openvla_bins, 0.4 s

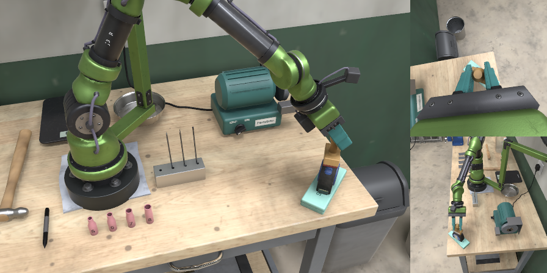R 286 3 847, 61 57 55, 21 55 -81, 27. Camera 700, -1 -77 -64

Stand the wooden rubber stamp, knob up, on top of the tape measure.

130 134 133 128 129 129 0
